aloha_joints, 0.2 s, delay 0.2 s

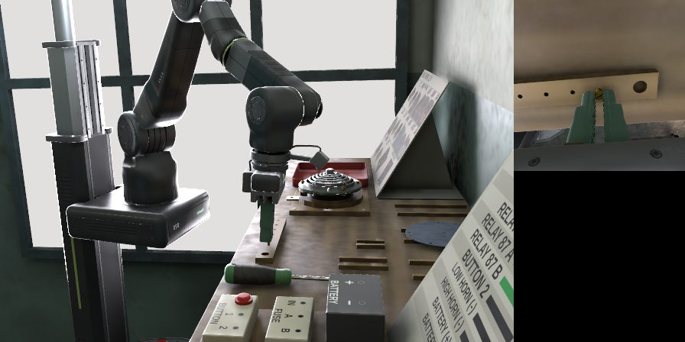R joints 29 50 67 -4 66 -41, 530 -355 33, -8 -2 -100, 23 -97 0, 8. Torso joints 424. Base. Camera 893 -1253 378, -38 90 -23, 92 38 -4
[0.514, 0.866, 1.175, -0.063, 1.159, -0.719, 0.07, 0.424, 0.000, 0.000, 0.000]

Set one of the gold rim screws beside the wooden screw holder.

[0.512, 0.873, 1.175, -0.063, 1.154, -0.716, 0.17, 0.424, 0.000, 0.000, 0.000]
